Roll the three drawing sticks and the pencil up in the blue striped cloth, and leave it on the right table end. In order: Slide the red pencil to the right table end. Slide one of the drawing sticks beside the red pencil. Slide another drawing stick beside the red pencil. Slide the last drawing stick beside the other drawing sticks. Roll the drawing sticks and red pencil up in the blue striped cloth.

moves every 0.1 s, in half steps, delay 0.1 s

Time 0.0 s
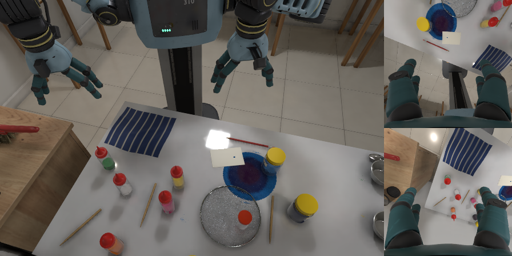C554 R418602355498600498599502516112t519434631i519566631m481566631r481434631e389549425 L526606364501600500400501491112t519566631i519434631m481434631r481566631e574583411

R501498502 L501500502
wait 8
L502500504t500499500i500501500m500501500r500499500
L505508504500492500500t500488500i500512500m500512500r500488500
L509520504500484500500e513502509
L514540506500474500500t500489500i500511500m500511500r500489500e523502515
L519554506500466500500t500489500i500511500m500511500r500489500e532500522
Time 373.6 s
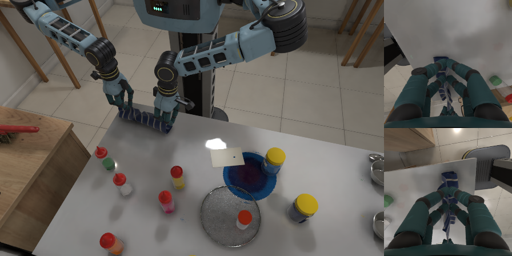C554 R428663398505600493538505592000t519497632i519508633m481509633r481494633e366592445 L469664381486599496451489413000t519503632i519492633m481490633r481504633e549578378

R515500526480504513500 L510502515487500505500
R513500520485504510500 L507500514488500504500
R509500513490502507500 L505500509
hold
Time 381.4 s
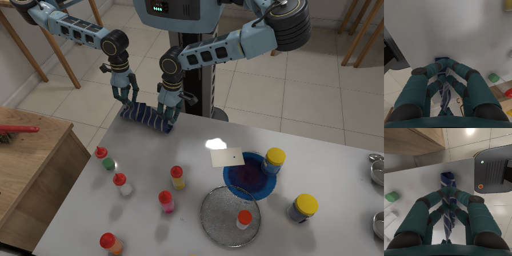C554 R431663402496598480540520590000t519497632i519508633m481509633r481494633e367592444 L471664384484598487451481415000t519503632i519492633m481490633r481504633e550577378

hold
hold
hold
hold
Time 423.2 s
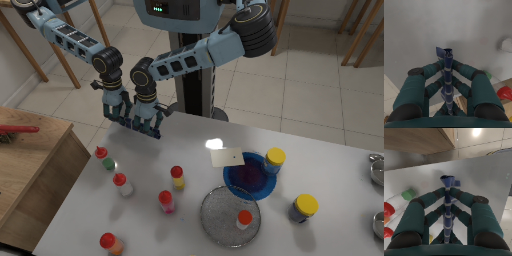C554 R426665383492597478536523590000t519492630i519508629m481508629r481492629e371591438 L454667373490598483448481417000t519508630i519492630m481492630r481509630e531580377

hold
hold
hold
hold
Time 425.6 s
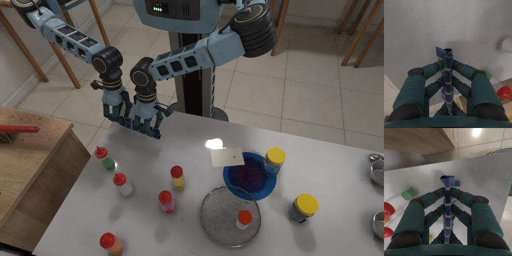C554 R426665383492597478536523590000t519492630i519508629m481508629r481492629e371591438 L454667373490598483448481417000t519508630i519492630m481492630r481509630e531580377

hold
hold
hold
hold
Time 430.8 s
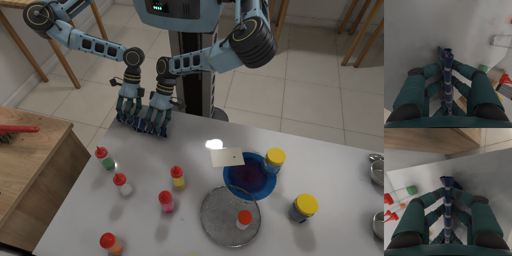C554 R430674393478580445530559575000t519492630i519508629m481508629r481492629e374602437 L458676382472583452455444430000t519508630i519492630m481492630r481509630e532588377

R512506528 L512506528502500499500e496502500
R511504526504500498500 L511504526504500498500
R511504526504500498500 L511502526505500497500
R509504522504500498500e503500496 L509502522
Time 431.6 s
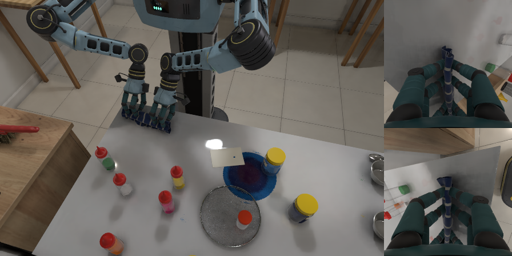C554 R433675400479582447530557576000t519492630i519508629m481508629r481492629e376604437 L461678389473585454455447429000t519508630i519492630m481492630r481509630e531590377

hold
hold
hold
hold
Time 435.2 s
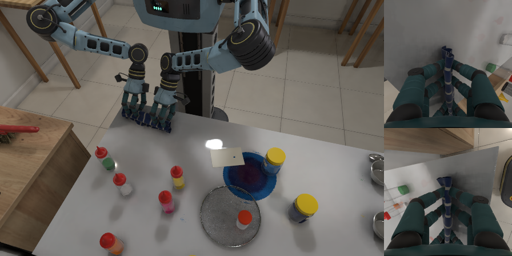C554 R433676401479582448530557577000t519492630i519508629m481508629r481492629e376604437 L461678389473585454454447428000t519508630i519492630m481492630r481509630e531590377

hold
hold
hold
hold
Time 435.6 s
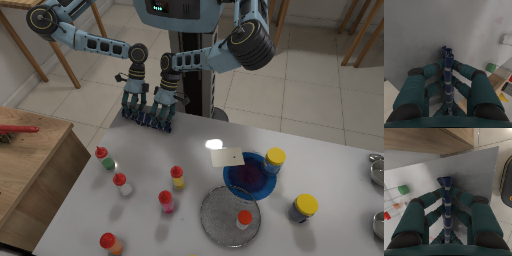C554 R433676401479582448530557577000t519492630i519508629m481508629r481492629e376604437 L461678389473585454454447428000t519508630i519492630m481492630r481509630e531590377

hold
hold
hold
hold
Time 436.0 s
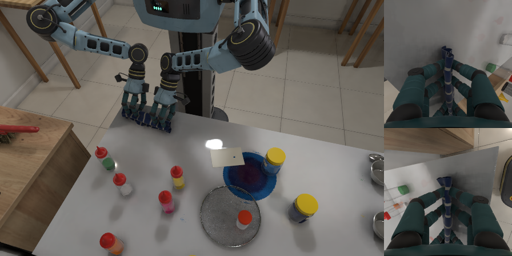C554 R433676400479582448530557577000t519492630i519508629m481508629r481492629e376604437 L461678389473585454454447428000t519508630i519492630m481492630r481509630e531590377

hold
hold
hold
hold
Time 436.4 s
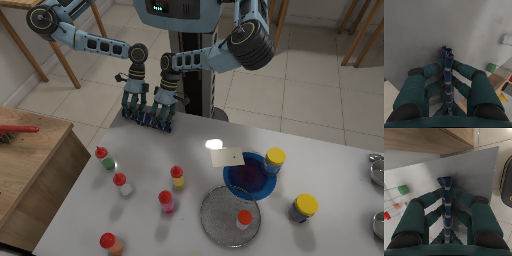C554 R433676400479582448530557577000t519492630i519508629m481508629r481492629e376604437 L461678389473585454454447428000t519508630i519492630m481492630r481509630e531590377

hold
hold
hold
hold
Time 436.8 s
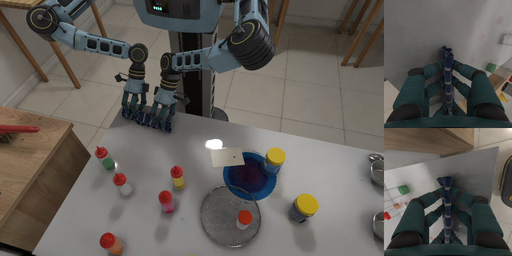C554 R433676401479582448530557577000t519492630i519508629m481508629r481492629e376604437 L461678389473585454454447428000t519508630i519492630m481492630r481509630e531590377

hold
hold
hold
hold
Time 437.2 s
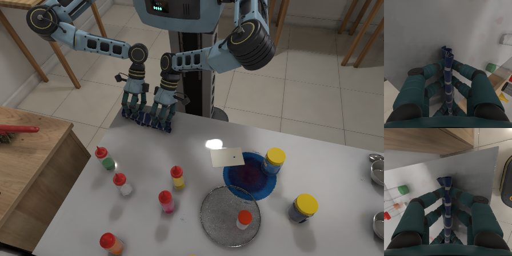C554 R433676401479582448530557577000t519492630i519508629m481508629r481492629e376604437 L461678389473585454454447428000t519508630i519492630m481492630r481509630e531590377

hold
hold
hold
hold
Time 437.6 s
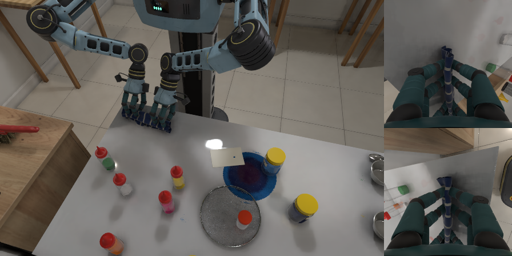C554 R433676401479582448530557577000t519492630i519508629m481508629r481492629e376604437 L461678389473585454454447428000t519508630i519492630m481492630r481509630e531590377

hold
hold
hold
hold
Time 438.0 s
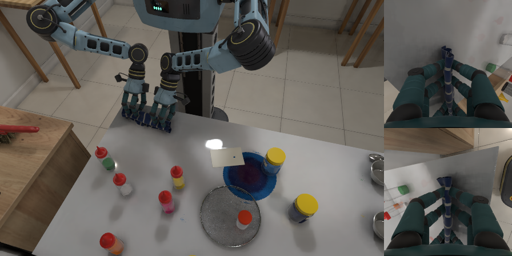C554 R433676400479582448530557577000t519492630i519508629m481508629r481492629e376604437 L461678389473585454454447428000t519508630i519492630m481492630r481509630e531590377

hold
hold
hold
hold
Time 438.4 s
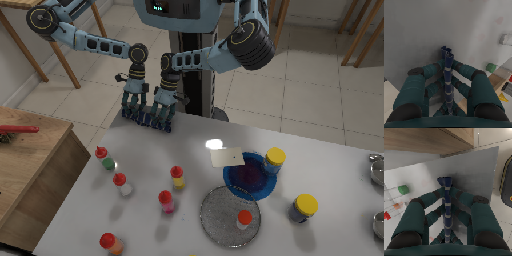C554 R433676400479582448530557577000t519492630i519508629m481508629r481492629e376604437 L461678389473585454454447428000t519508630i519492630m481492630r481509630e531590377

hold
hold
hold
hold
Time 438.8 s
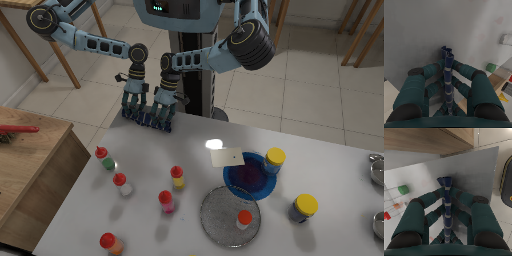C554 R433676400479582448530557577000t519492630i519508629m481508629r481492629e376604437 L461678389473585454454447428000t519508630i519492630m481492630r481509630e531590377

hold
hold
hold
hold
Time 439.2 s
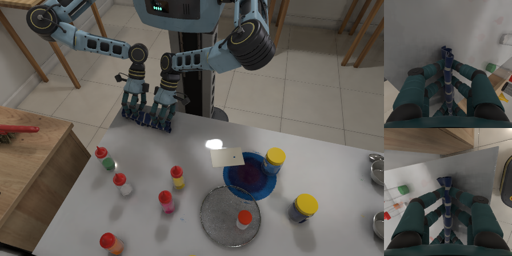C554 R433676400479582448530557577000t519492630i519508629m481508629r481492629e376604437 L461678389473585454454447428000t519508630i519492630m481492630r481509630e531590377

hold
hold
hold
hold
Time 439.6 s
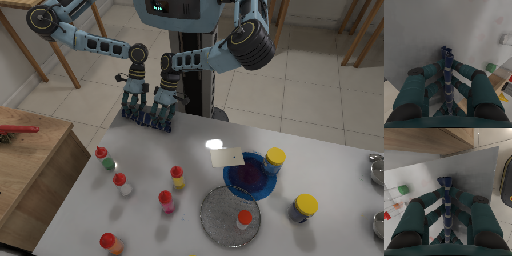C554 R433676400479582448530557577000t519492630i519508629m481508629r481492629e376604437 L461678389473585454454447428000t519508630i519492630m481492630r481509630e531590377

hold
hold
hold
hold
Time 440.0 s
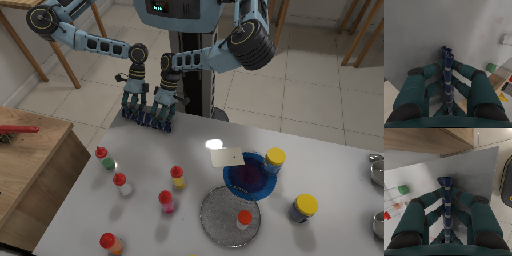C554 R433676400479582448530557577000t519492630i519508629m481508629r481492629e376604437 L461678389473585454454447428000t519508630i519492630m481492630r481509630e531590377

hold
hold
hold
hold
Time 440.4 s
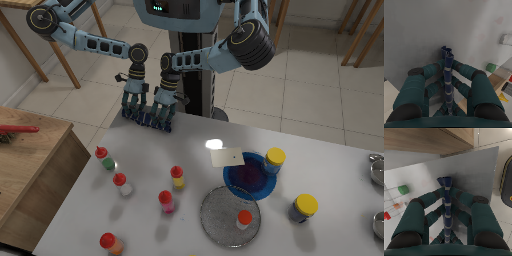C554 R433676400479582448530557577000t519492630i519508629m481508629r481492629e376604437 L461678389473585454454447428000t519508630i519492630m481492630r481509630e531590377

hold
hold
hold
hold
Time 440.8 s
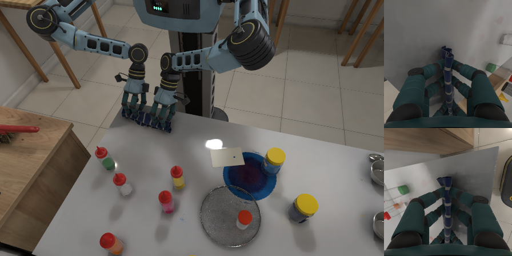C554 R433676401479582448530557577000t519492630i519508629m481508629r481492629e376604437 L461678389473585454454447428000t519508630i519492630m481492630r481509630e531590377

hold
hold
hold
hold
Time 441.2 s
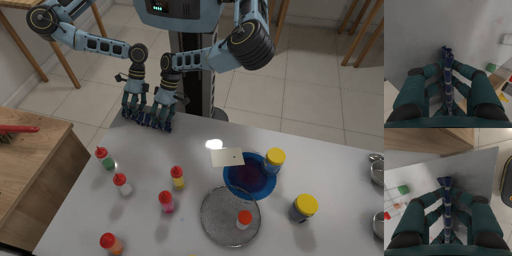C554 R433676401479582448530557577000t519492630i519508629m481508629r481492629e376604437 L461678389473585454454447428000t519508630i519492630m481492630r481509630e531590377

hold
hold
hold
hold
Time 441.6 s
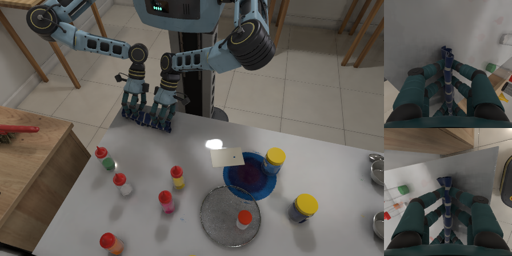C554 R433676400479582448530557577000t519492630i519508629m481508629r481492629e376604437 L461678389473585454454447428000t519508630i519492630m481492630r481509630e531590377

hold
hold
R500498500504500498500 L501498502504500498500
R500498500512500496500 L500498500509500495500
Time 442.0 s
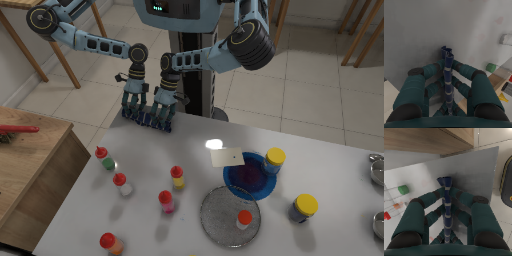C554 R433676400479582448530557577000t519492630i519508629m481508629r481492629e376604437 L461678389473585454454447428000t519508630i519492630m481492630r481509630e531590377

R499498498519500493500 L501498497518500491500
R501496497524500490500 L501498497523500488500
R501496497528500488500 L501498497527500486500
R501496497529500487500 L499496498528500484500
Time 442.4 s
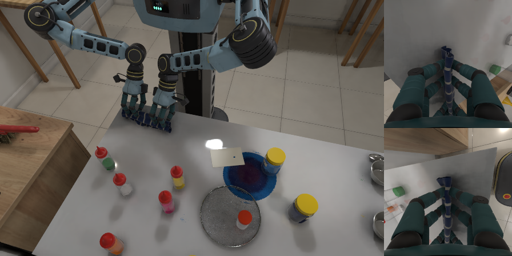C554 R433676400482587455532548581000t519492630i519508629m481508629r481492629e374602438 L461678389477589461452455425000t519508630i519492630m481492630r481509630e532588377

R499498498529500487500 L499496498528500484500
R499498498529500487500 L497496499528500485500e493486499
R498498496528500485500 L497498499528500485500
R500498496528500485500 L498500496528500485500
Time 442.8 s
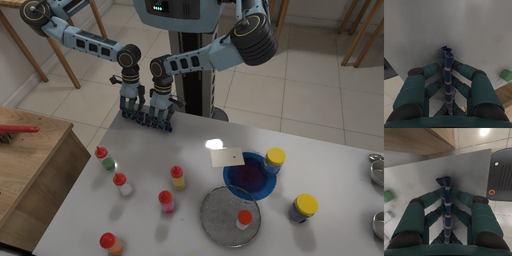C554 R433676400489595471535531588000t519492630i519508629m481508629r481492629e372600439 L461678389486596476449472419000t519508630i519492630m481492630r481509630e532586377

R500500496529500487500 L498500496528500485500
R498500496529500487500 L498500496529500483500
R498502496529500487500 L498502496528500484500
R500504496529500487500 L498502496528500485500
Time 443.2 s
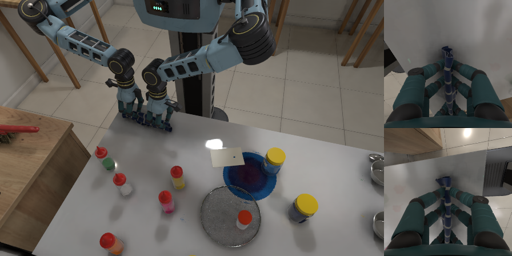C554 R433677399496599487537513592000t519492630i519508629m481508629r481492629e372599439 L461678389495600492447491415000t519507630i519492630m481492630r481509630e531586377

R500504496525500487500 L498502496523500488500
R501502497520500490500e505498493 L499502498520500490500
hold
Rt500503499i500495499m500496499r500505499
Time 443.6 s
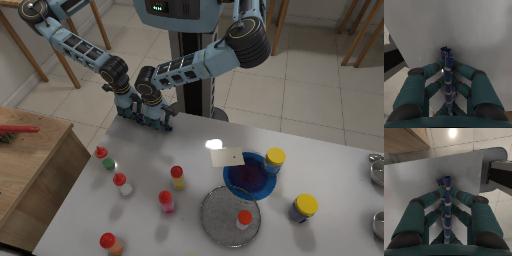C554 R433678399504600502537496593000t519492630i519508629m481508629r481492629e372599438 L461678389503600507447508415000t519507629i519492630m481492630r481509630e529588378

R501500502i500495498m500495498
Rt500504499i500493498m500494498r500506498
Ri500495498m500495498r500505498
hold
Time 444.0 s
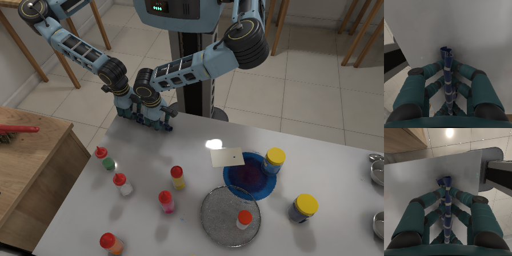C554 R433678399505600504537494593000t519492630i519508630m481509630r481492630e373599438 L461679389505599509447510416000t519507629i519492630m481492630r481509630e528589378

Ri500494498
Rm500494498
hold
Rt500505498i500493497m500493497r500507497
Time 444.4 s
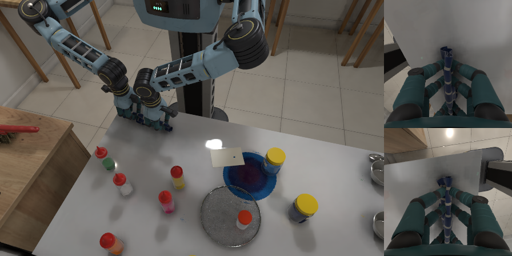C554 R432678399505600504537494593000t519492630i519508630m481509630r481492630e373599438 L461679389505599509447510416000t519507629i519492630m481492630r481509630e528589378

Rt500506498i500491497m500492497r500508497
Rt500504499i500494498m500494498r500506498
hold
Rt500505498i500493497
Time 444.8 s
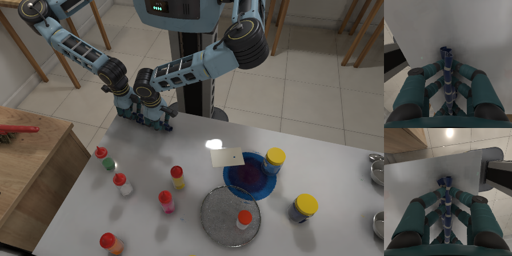C554 R432678399505600504537494593000t519492631i519508630m481509630r481492630e373599438 L461679389504599509447510416000t519507629i519492630m481492630r481509630e528589378

hold
hold
hold
hold
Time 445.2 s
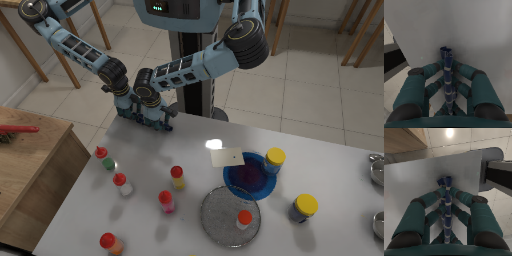C554 R432678399505600504537494593000t519492631i519508630m481509630r481492630e373599438 L461679389504599509447510416000t519507629i519492630m481492630r481509630e528589378

hold
hold
hold
hold
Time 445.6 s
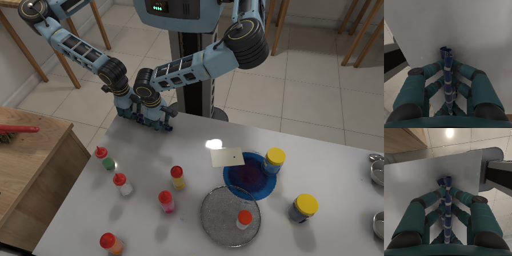C554 R432678399505600504537494593000t519492631i519508630m481509630r481492630e373599438 L461679389504599509447510416000t519507629i519492630m481492630r481509630e528589378

hold
hold
hold
hold
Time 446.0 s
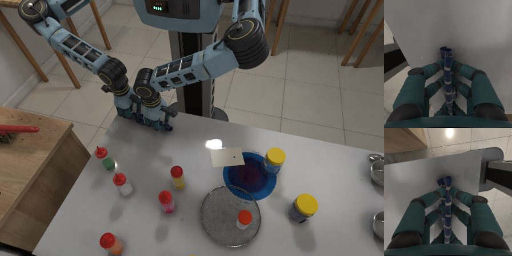C554 R432678399505600504537494593000t519492631i519508630m481509630r481492630e373599438 L461679389504599509447510416000t519507629i519492630m481492630r481509630e528589378

hold
hold
hold
hold
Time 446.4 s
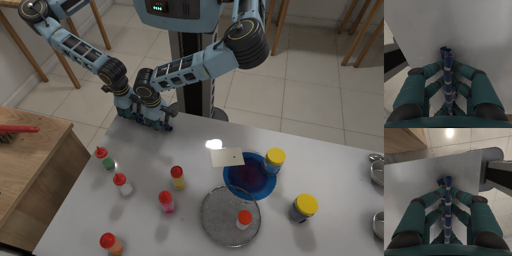C554 R432678399505600504537494593000t519492631i519508630m481509630r481492630e373599438 L461679389504599509447510416000t519507629i519492630m481492630r481509630e528589378

hold
hold
hold
hold
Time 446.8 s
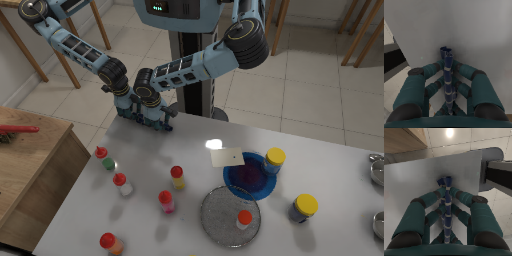C554 R432678399505600504537494593000t519492631i519508630m481509630r481492630e373599438 L461679389504599509447510416000t519507629i519492630m481492630r481509630e528589378

hold
hold
hold
hold
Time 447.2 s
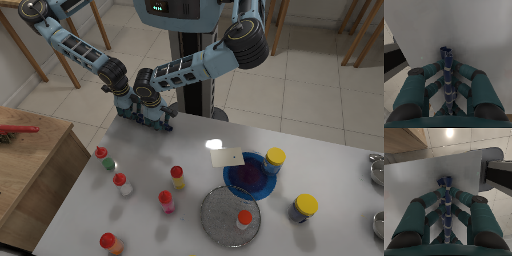C554 R432678399505600504537494593000t519492631i519508630m481509630r481492630e373599438 L461679389504599509447510416000t519507629i519492630m481492630r481509630e528589378

hold
hold
hold
hold
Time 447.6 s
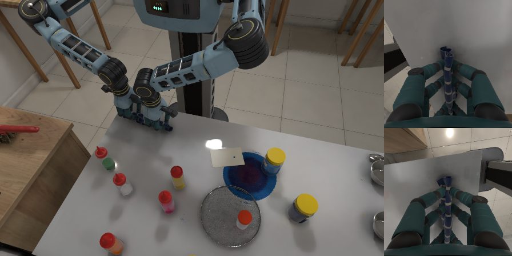C554 R432678399505600504537494593000t519492631i519508630m481509630r481492630e373599438 L461679389504599509447510416000t519507629i519492630m481492630r481509630e528589378

hold
hold
hold
hold
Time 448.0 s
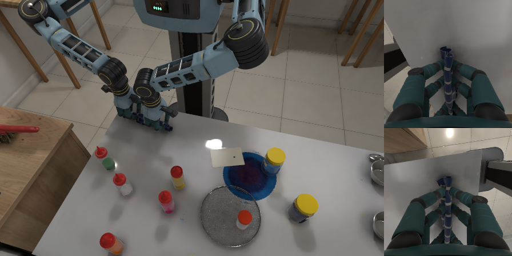C554 R432678399505600504537494593000t519492631i519508630m481509630r481492630e373599438 L461679389505599509447510416000t519507629i519492630m481492630r481509630e528589378

hold
hold
hold
hold
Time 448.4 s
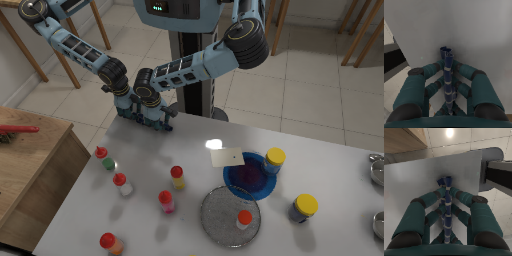C554 R432678399505600504537494593000t519492631i519508630m481509630r481492630e373599438 L461679389505599509447510416000t519507629i519492630m481492630r481509630e528589378

hold
hold
hold
hold
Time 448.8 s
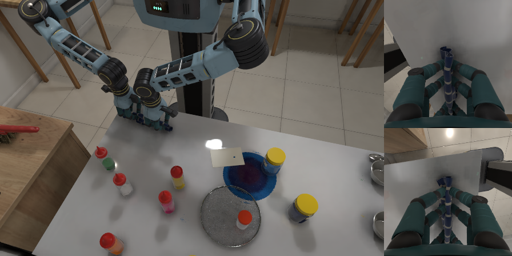C554 R432678399505600504537494593000t519492631i519508630m481509630r481492630e373599438 L461679389504599509447510416000t519507629i519492630m481492630r481509630e528589378

hold
hold
hold
hold
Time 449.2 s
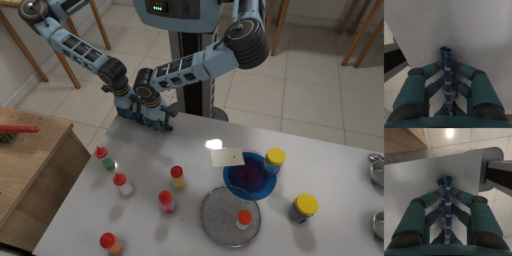C554 R432678399505600504537494593000t519492631i519508630m481509630r481492630e373599438 L461679389504599509447510416000t519507629i519492630m481492630r481509630e528589378

hold
hold
hold
hold
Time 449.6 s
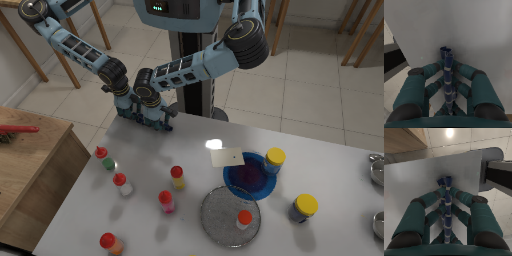C554 R432678399505600504537494593000t519492631i519508630m481509630r481492630e373599438 L461679389504599509447510416000t519507629i519492630m481492630r481509630e528589378

hold
hold
hold
hold
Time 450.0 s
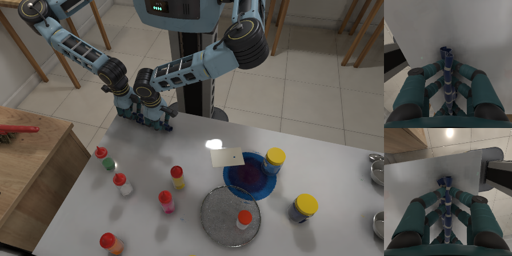C554 R432678399505600504537494593000t519492631i519508630m481509630r481492630e373599438 L461679389505599509447510416000t519507629i519492630m481492630r481509630e528589378

hold
hold
hold
R500498500 L502500499
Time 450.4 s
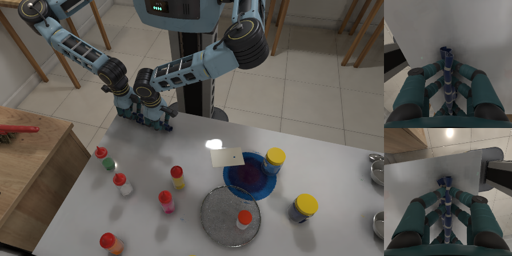C554 R432678399505600504537494593000t519492631i519508630m481509630r481492630e373599438 L461679389504599509447510416000t519507629i519492630m481492630r481509630e528589378

Rt500500499i500498499m500498499r500501499 L502498499t500501500i500503498m500503498r500497498
R499496498t500487501i500512501m500512501r500488501 L501496497t500513502i500489501m500488501r500511501
R499494498t500477501i500524501m500524501r500475501 Lt500525502i500476501m500475501r500524501
Rt500476501i500527501m500526501r500473501 L499496498t500525501i500473501m500473501r500526501
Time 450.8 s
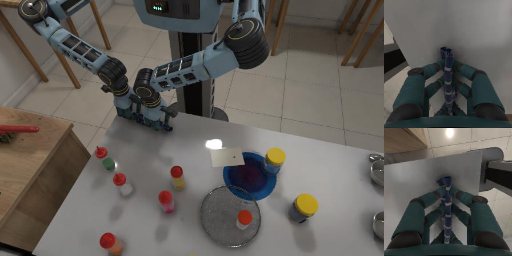C554 R432678398505600504537494593004t519490631i519509630m481510630r481491630e373598438 L461678388505599509447510416003t519510630i519491630m481491630r481510630e529589378

R502496499t500483500m500519500 Lt500518500
R502498499 Lm500490500
L501498502t500503500i500496500
L501498502
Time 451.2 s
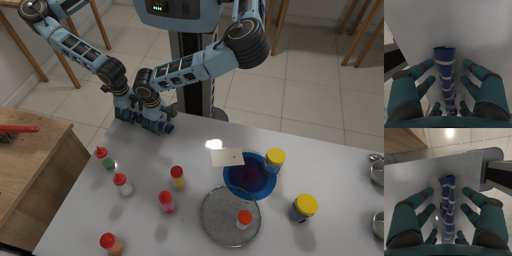C554 R432677398505600504537494593054t519465632i519535631m481535631r481465631e373598438 L461678388505599509447510416055t519536631i519465631m481465631r481535631e528589378

hold
hold
hold
hold
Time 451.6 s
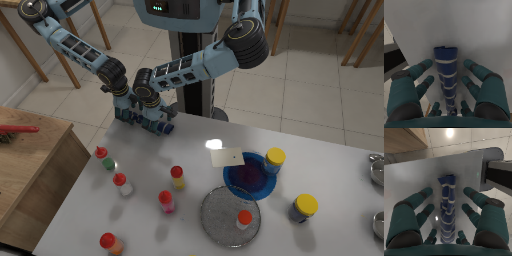C554 R432677398505600504537494593055t519465632i519536631m481536631r481464631e373598438 L461678388505599509447510416056t519536631i519464631m481464631r481536631e528589378

R501488502 L501488502
R501476502 L501476502
R501460502498500501500 L504460503498500501500
R500452504 L506448504
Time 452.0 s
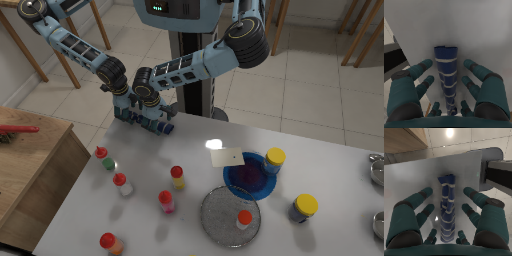C554 R432675398505600504537494593056t519465632i519536631m481536631r481464631e372598438 L460676388504599509447510416056t519536631i519464631m481464631r481536631e529588378

R496448509496498502500 L514444506496498502500
R487448514496498502500 L524448508496498505500
R477452521496498500500 L537456510494496505500
R469456527493496499500 L546460510493494508500
